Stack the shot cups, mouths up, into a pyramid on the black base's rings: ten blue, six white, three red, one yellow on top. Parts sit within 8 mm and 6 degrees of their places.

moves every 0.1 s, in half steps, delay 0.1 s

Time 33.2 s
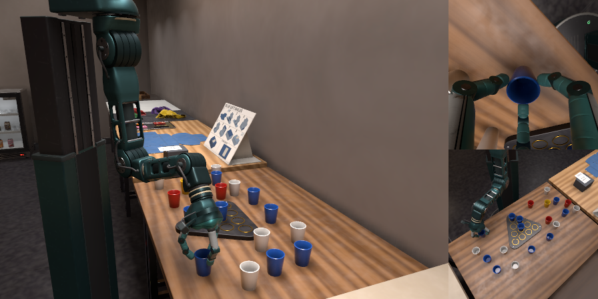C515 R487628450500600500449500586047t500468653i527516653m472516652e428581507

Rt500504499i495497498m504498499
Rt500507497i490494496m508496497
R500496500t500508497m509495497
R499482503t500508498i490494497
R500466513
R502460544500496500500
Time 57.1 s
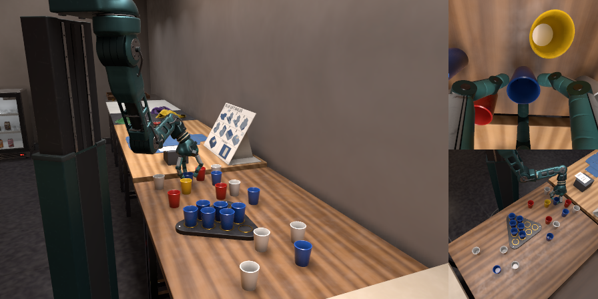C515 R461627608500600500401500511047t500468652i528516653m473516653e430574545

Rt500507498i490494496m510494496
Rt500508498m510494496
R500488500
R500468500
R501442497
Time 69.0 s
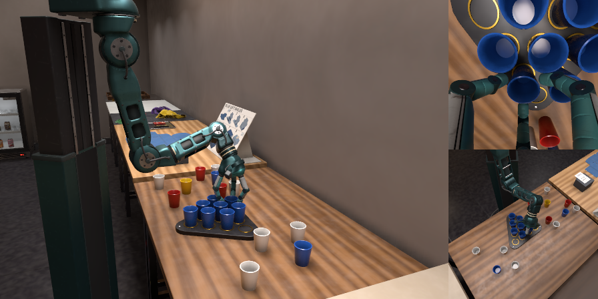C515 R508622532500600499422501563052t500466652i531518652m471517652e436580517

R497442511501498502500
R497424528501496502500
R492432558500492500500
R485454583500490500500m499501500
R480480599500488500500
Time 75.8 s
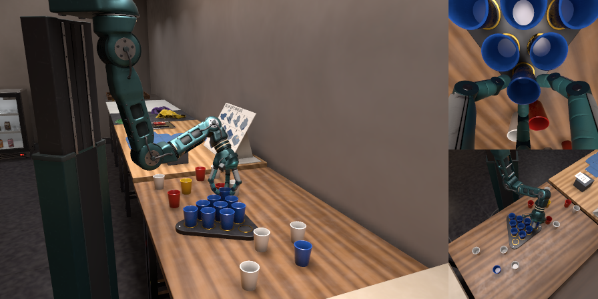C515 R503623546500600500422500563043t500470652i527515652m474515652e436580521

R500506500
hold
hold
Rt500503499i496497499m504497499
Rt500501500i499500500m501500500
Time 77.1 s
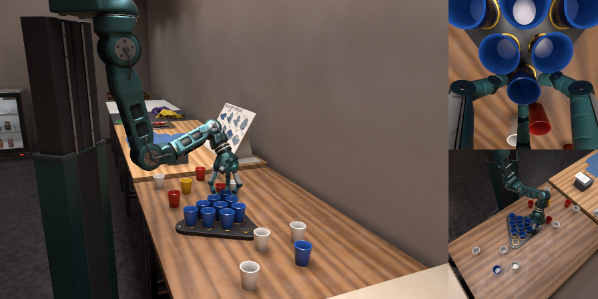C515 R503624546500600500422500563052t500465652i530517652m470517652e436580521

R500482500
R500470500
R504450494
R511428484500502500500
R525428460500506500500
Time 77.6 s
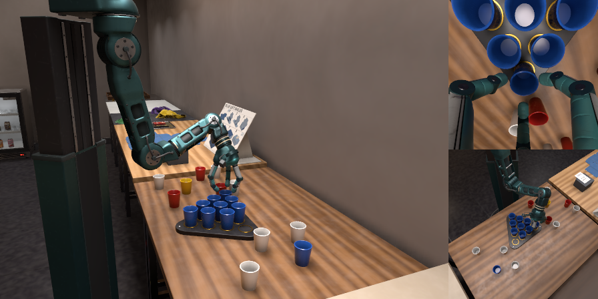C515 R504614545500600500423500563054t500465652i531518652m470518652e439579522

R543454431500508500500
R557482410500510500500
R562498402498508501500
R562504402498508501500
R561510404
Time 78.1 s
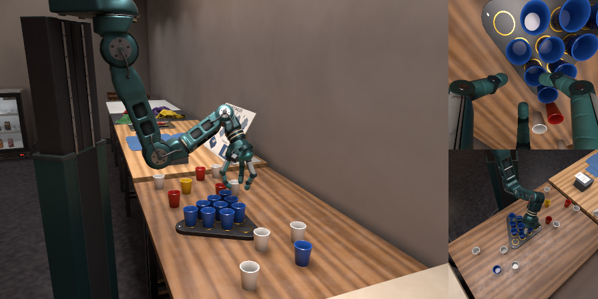C515 R517608524499600500427499569054t500465652i531518652m470518652e447577518

R562512406499504498500
R560514407
R561516404
R561518404
R561518404499498498500
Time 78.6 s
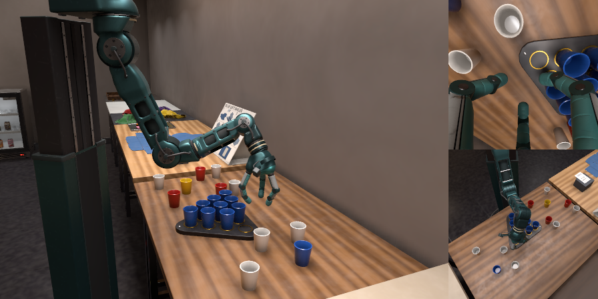C515 R533612499499600500429499570054t500465652i531518652m470518652e458574511

R560518407499496498500
R560520407499494498500
R562520406499494498500
R560522407499494498500
R560522409499492498500
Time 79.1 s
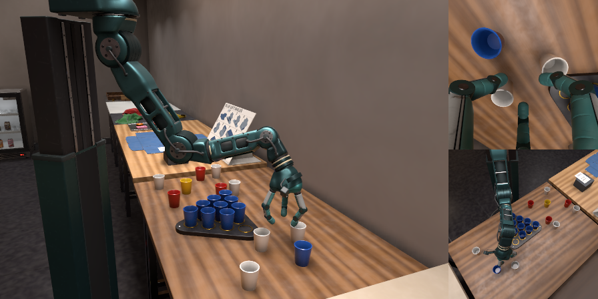C515 R548617475499600501426499567054t500465652i531518652m470518652e471565500

R550524422499492498500
R540522443497494499500
R525518467497496499500
R511508488
R502504499
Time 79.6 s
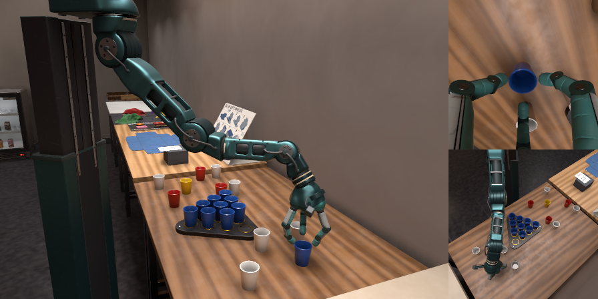C515 R557621461499600500423499564054t500465652i531518652m470518652e481555492

hold
hold
R501516502t500497500i503502500m497502500
R500530500
R500532500t500497500
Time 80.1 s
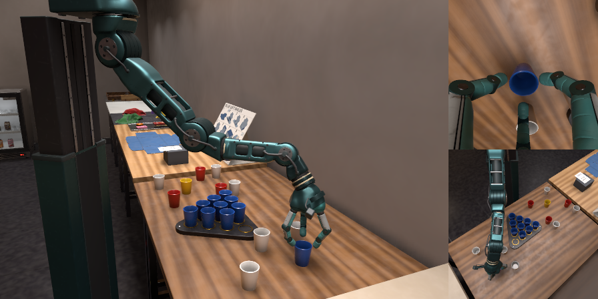C515 R557625462499600500423500563058t500463652i533519652m468519652e481555493

R502522499501500497500
hold
R498504501
hold
hold
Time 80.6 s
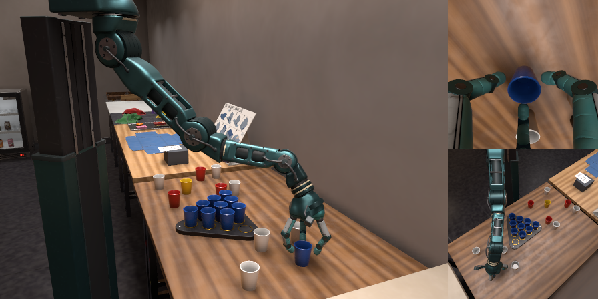C515 R557627462501600500423500563061t500461652i534519652m467519652e482555492

Rt500502500i498499500m502499500
Rt500504500i496498500m504498500
Rt500504500
Rt500504500i496498500m504498500
Rt500504500i496498500m504498500
Rt500504500i496498500m504498500
Rt500502499i497498499
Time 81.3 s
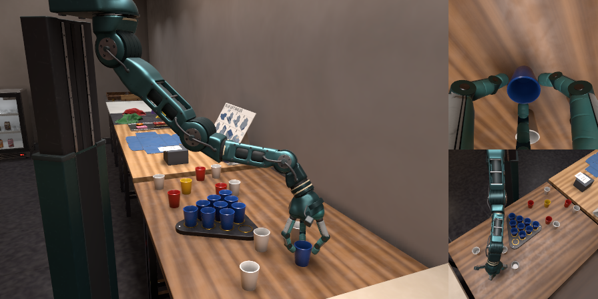C515 R557627462500600500423500563048t500467652i528516652m472516652e482555492

Rt500505499i493496498m506496498
R500496500t500507498i490494497m509495497
R500480500t500507498
R499460503t500507498i491495497
R487438517
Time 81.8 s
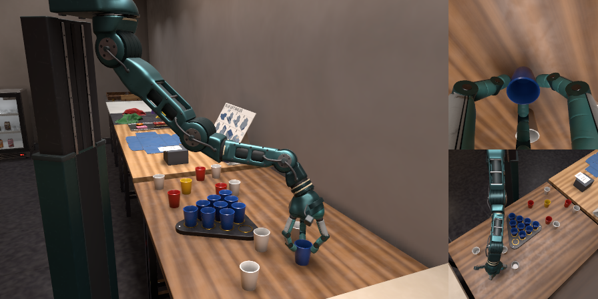C515 R557625462501600500423500563044t500470652i526515652m474515652e481556493

R469426533
R450430554501502502500
R438442567501504502500
R431460578
R427470579
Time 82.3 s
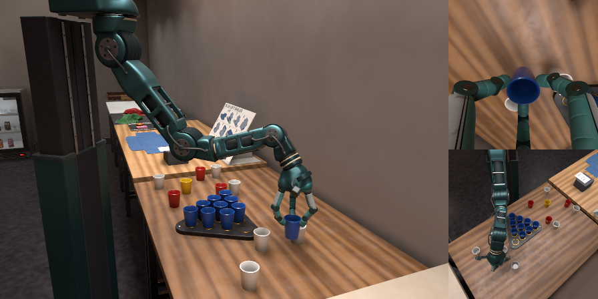C515 R546609473501600500424501565044t500470652i526515652m474515652e468568501

R424480584
R424486582
R424498584
R428514581501498502500
R438542569501496502500
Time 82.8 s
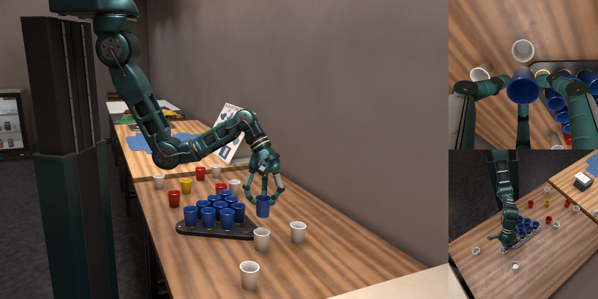C515 R527605494501600500424501565044t500470652i526515652m474515652e452576510

R454564551
R475568527501498502500
R492556509
R500534500
hold
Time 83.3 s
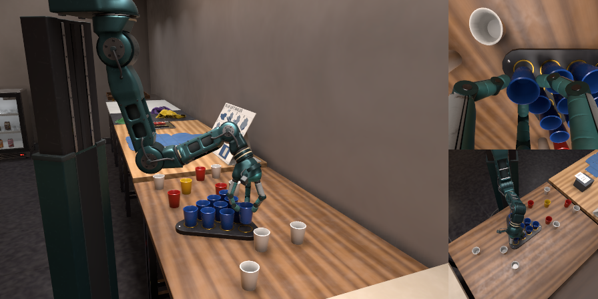C515 R519619503500600500422500563044t500470652i526515652m474515652e442579512

hold
hold
R498512501
R498524501
R498524501
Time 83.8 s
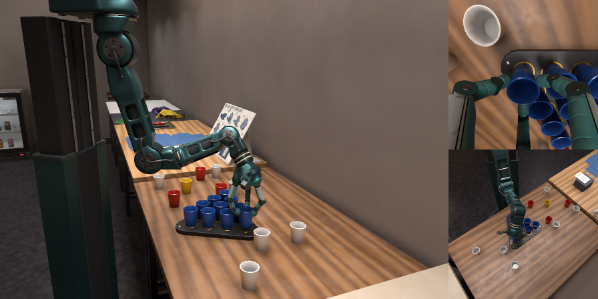C515 R519622503500600500422500563044t500470652i526515652m474515652e441579512

R500514500
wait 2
Rt500505499i493496498m506496498
Rt500502499i498499499m502499499
Rt500499500i501500500m499500500
Rt500499500i501501500m499501500
Rt500498500i501501500m498501500
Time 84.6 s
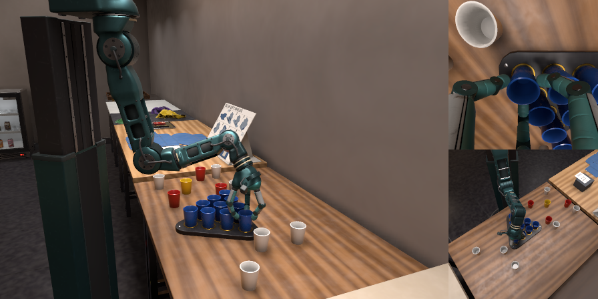C515 R519624503500600500422500563046t500468652i527516652m473516652e440580512

Rt500498500i502501500m498501500
Rt500497500i502501500m498501500
Rt500499500i502501500
Rt500499500
R500496500
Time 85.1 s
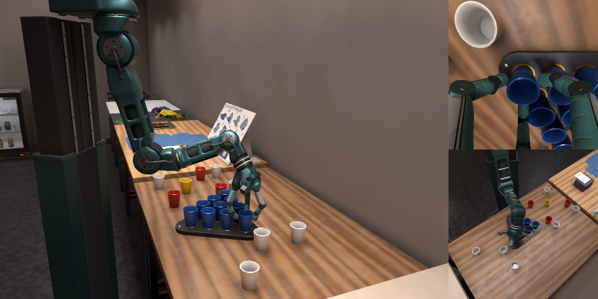C515 R519624503500600500422500563051t500466652i530517652m471517652e440580512

R500490500
R502476499m499500500
R501460502t500499500i501500500
R498436513500496500500m499501500
R494424532500490500500
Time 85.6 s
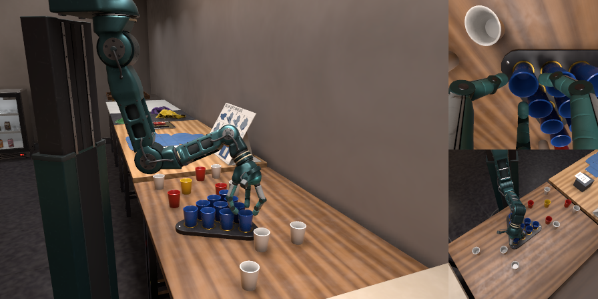C515 R519616504500600500422500562053t500465652i530518652m470517652e442579512

R488438565500480500500
R483464594500470500500
R477486611501464502500
R476494613501462502500
R478500613501462502500
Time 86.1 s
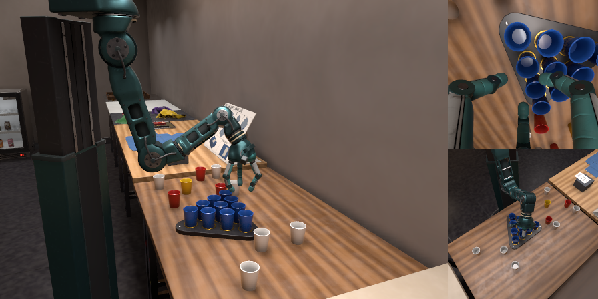C515 R514606527500600500409501541054t500465652i531518652m469518652e442579517

R478504613500462500500
R478506613502464499500
R478508613503464501500
R478510613503464501500
R478510613503466501500
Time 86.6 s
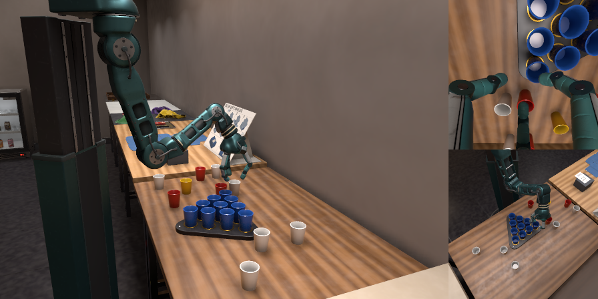C515 R508608555500600499400500509054t500465652i531518652m469518652e441578524

R478510613502468499500
R480510612502468499500
R478510613500468500500
R478510613500470500500
R478510613503472501500
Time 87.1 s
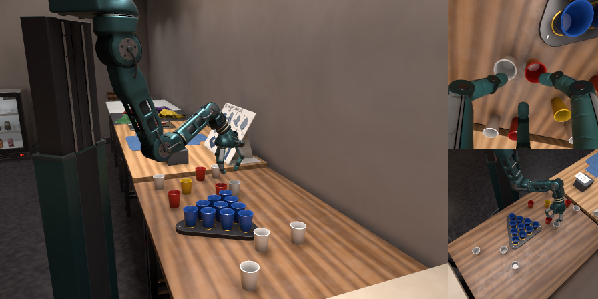C515 R503611584500600499402500481054t500465652i531518652m469518652e444575535

R477512611503474501500
R479512610502476499500
R479514610502478499500
R478514613502478499500
R478516613502480499500
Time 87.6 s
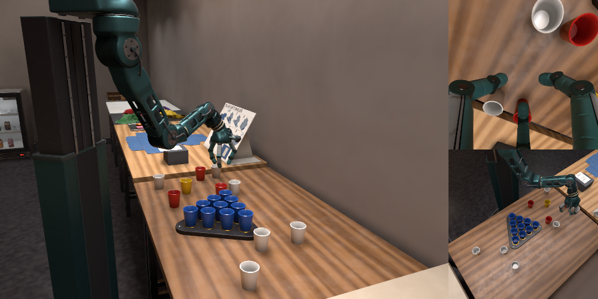C515 R497614613500600499408500460054t500465652i531518652m469518652e447568551

R479520608502482499500
R481526601502484499500
R486528578502486499500
R492528551502492499500
R497518524502496499500
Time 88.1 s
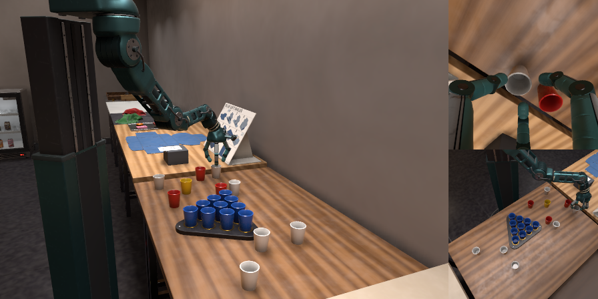C515 R492621635500600499414500448054t500465652i531518652m469518652e449555567

hold
hold
hold
R499516498t500497500i503502500m497502500
R500530500
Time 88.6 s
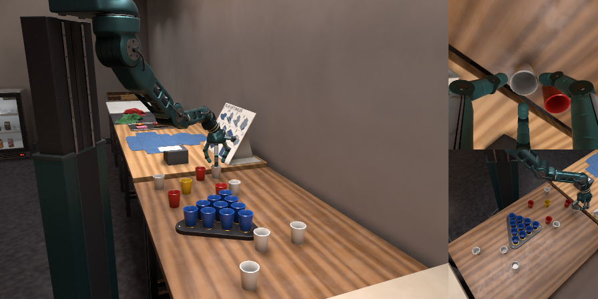C515 R492622636500600500415500448055t500464652i531518652m469518652e449554568

R500532500
R500522500
R500512500
hold
hold
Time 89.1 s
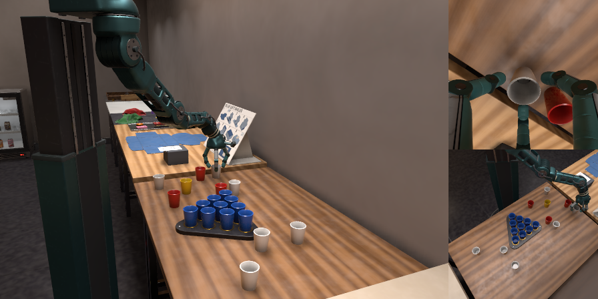C515 R492628636500600500415500448060t500462652i534519652m466519652e450552570

hold
Rt500504500i496498500m504498500
hold
Rt500504500i496498500
Rt500504500i496498500m504498500
Rt500504500i496498500
Rt500504500m503498500
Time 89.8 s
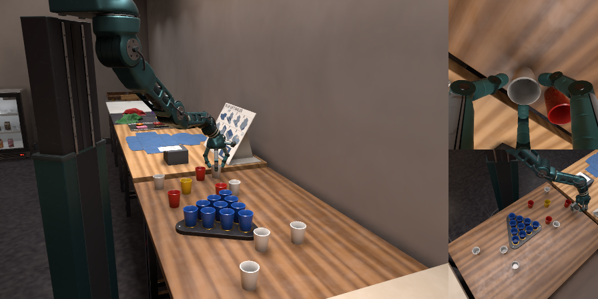C515 R492628636501600500415500448049t500467652i529517652m471517652e450552570

Rt500502500i497498499m503498500
Rt500504499i493496498m507496498
Rt500506498i490494497m509495497
Ri491495497
R500490500t500507498i490494497m509495497
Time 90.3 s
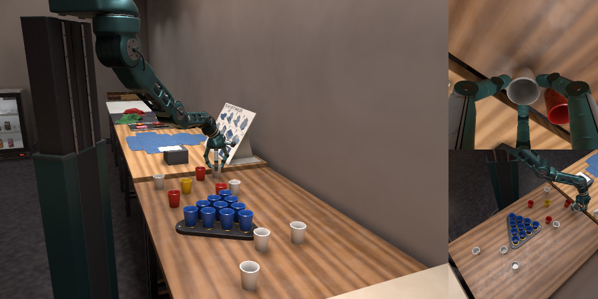C515 R492628636500600500415500448044t500470652i526515652m473515652e450552570

R500470500
R500444494501502502500
R501420479501504502500
R506416454500510500500
R509430425500514500500
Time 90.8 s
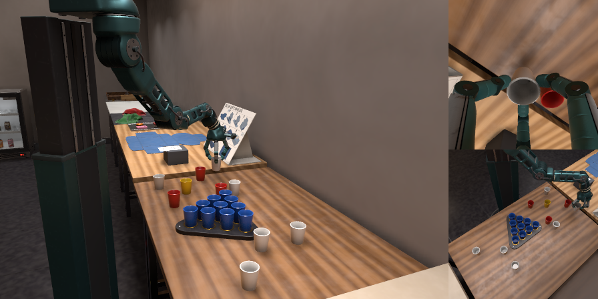C515 R493613632500600500413501451043t500470652i526515652m474515652e448558564

R511448406500520500500
R514464394498524501500
R514474390498526501500
R514484388498526501500
R514488388498528501500
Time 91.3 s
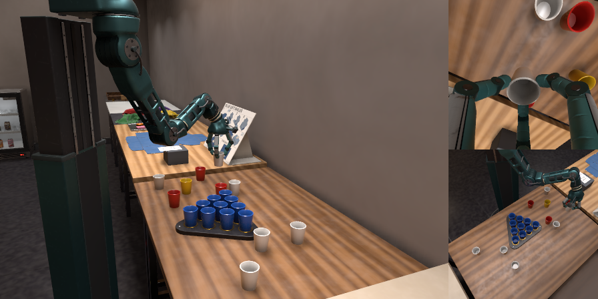C515 R496604606501600501405501469043t500470652i526515652m474515652e446570548

R516492387498530501500
R516496387498532501500
R516498387499534503500
R516500387498534501500
R514500388498536501500
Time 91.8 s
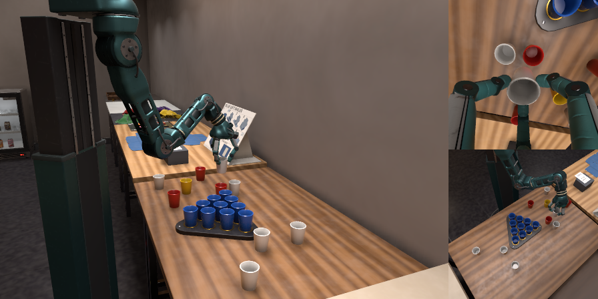C515 R500602578500600501400500496043t500470652i526515652m474515652e443576533

R514500388498536501500
R515500392498538501500
R514502396498538501500
R512502401498538501500
R512502403498538501500
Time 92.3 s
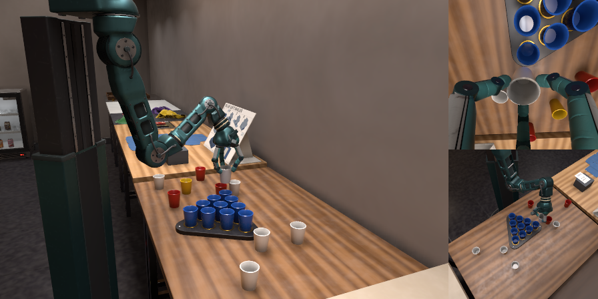C515 R503602550500600501404500529043t500470652i526515652m474515652e440579523

R511502406498538501500
R512504408498536501500
R511506412497536499500
R510508423497532499500
R508510442498524501500
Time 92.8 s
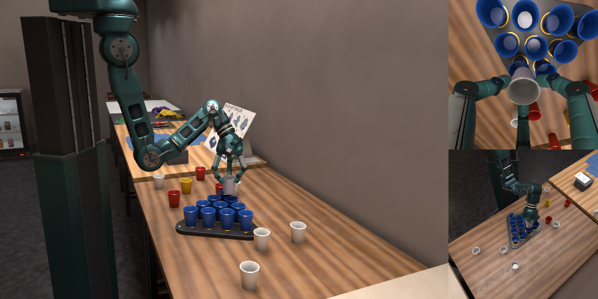C515 R506604528500600501419500558043t500470652i526515652m474515652e439580517

R505510465498514501500
R501506485
hold
hold
hold
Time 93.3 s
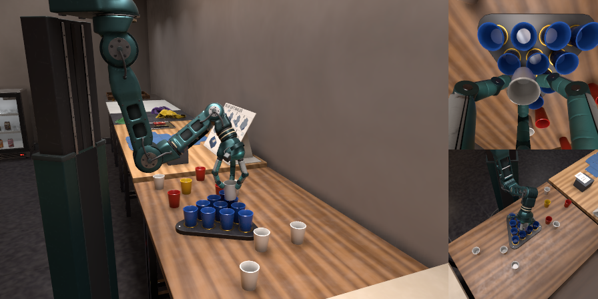C515 R507605523500600500422500563043t500470652i526515652m474515652e438580516

R502512499
R502524499
R500524500
R500514500
hold
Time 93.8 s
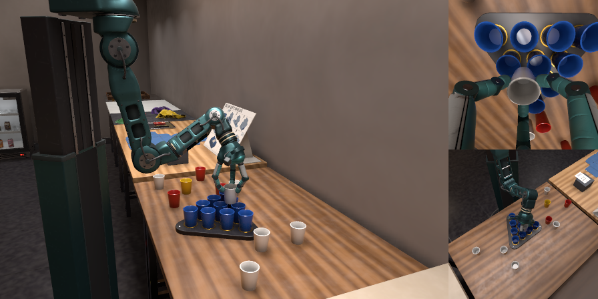C515 R507609523500600500422500563043t500470652i526515652m474515652e437580516

hold
Rt500505499i493495498m507495498
Rt500502499i498498499m502498499
Rt500499500i501500500m499500500
R500502500t500499500i501501500m499501500
Rt500498500i501501500m498501500
Rt500497500i502501500m498501500
Rt500497500i502501500m498501500
Ri503502500
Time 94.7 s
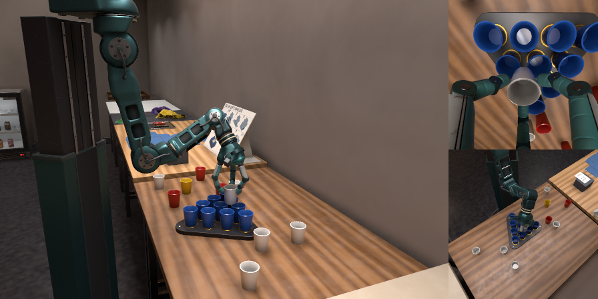C515 R507609523500600500422500563050t500467652i529517653m471517652e436580516

Rt500498500m499501500
R500496500
R500490500
R500478500
R502466499
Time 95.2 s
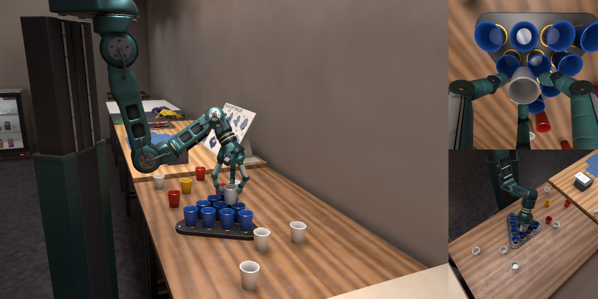C515 R507607523500600500422500563054t500465652i531518653m470518652e437580516

R503442497500502500500
R506428487m499500500
R522448459500502500500
R538486429501504502500
R545520414
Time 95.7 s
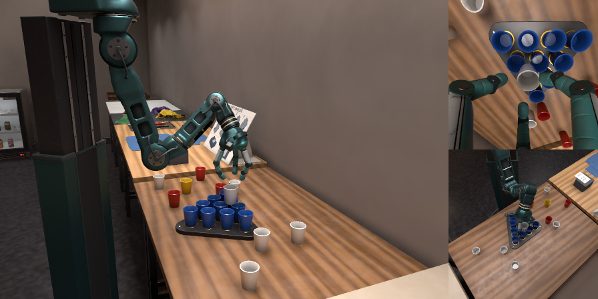C515 R511596515500600500423500564055t500465652i531518653m469518652e446578516

R543536414500504500500
R542546417
R543548420
R542552423
R540556424499498498500
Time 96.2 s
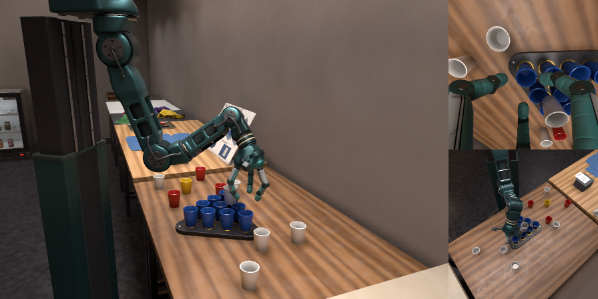C515 R522607494499600500425499566055t500465652i531518653m469518652e450577509

R539560426
R536560436499496498500
R525554456
R513544475
R505524490
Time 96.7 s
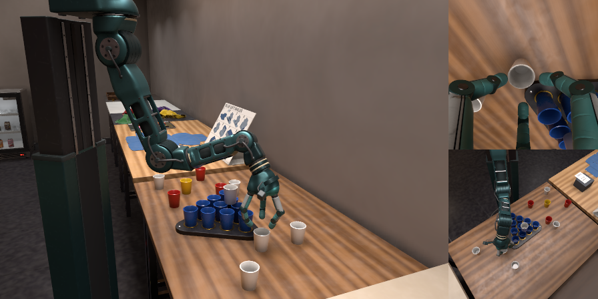C515 R529621480499600501423499564055t500465652i531518653m469518652e453576505

hold
hold
hold
R500516500t500497500i503501500m497502500
R502530499
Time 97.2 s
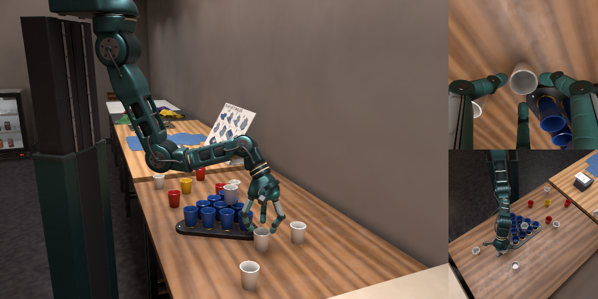C515 R530622480500600500423500564056t500464652i531518653m469518652e453576505

R500532500m498501500
R500522500
R500512500
R500504500
hold
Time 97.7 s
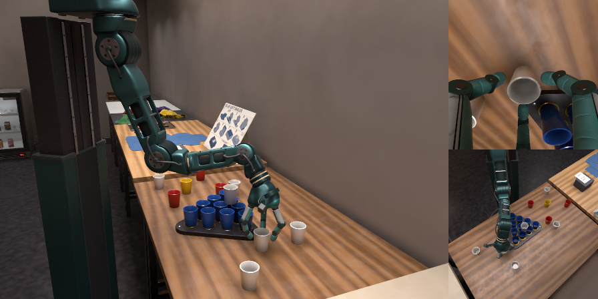C515 R530628480500600500423500564060t500462652i534519653m467519652e452576505

hold
Rt500504500i495497500m504498500
hold
Rt500504500m504498500
Rt500504500i495497500m504498500
Rt500504500m504498500
Rt500499500i499499499m501500500
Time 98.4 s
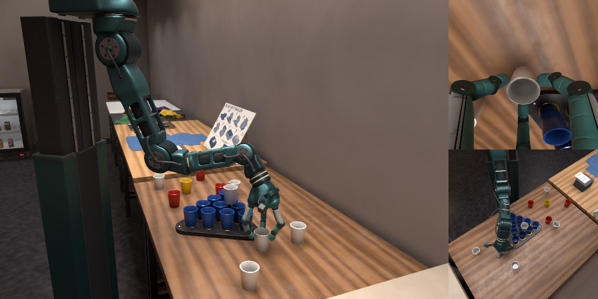C515 R530628480500600500423500564047t500468652i527516653m472516652e452576505

Rt500503499i495497498m505497499
Rt500507498i491495496m509495497
R500490500i490494497m509495497
R500474500m509495497
R494450506
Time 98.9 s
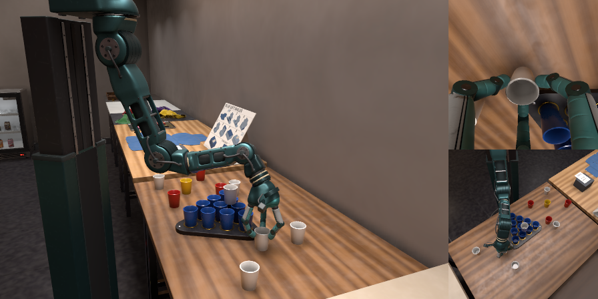C515 R530625480500600500423500564043t500469652i525514652m474515652e452576505

R484430516
R468420532500502500500
R452426545
R439438558500504500500
R433450564
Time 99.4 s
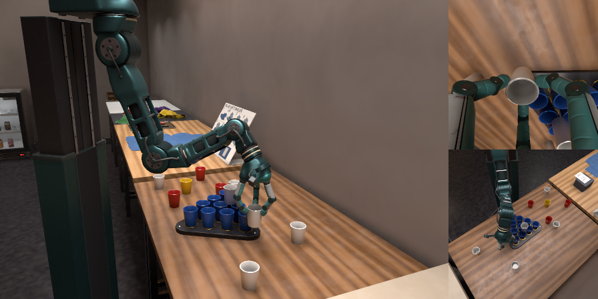C515 R521608488501600500424501565043t500469652i525514652m474515652e447578508

R428460568
R424468571
R424478571501498504500
R428492570501496504500
R441512557501494502500
